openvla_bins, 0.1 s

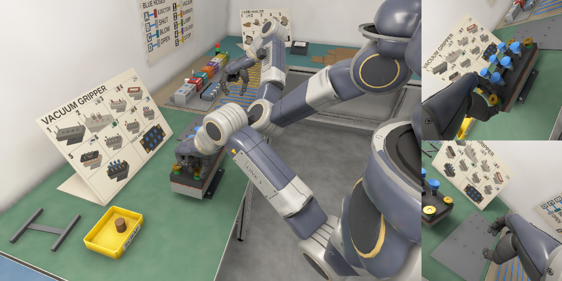R 86 -179 966, -1 82 57, -97 -14 18, 37, tips 15 21 124, 24 73 125, 6 73 126, -10 41 66, -22 39 60. L -35 80 712, -1 82 58, 64 45 -62, 20, tips 16 -29 124, 24 -64 126, 6 -64 126, -10 -41 57, -22 -41 52. Base. Camera 1411, 0 -82 -57

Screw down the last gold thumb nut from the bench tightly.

128 128 128 128 128 128 98 128 128 128 128 128 128 128 128 128 128 128 128 128 128 128 128 128 128 128 128 128 67 128 129 128 127 127 128 128 127 128 128 128 128 128 128 128 128 128 128
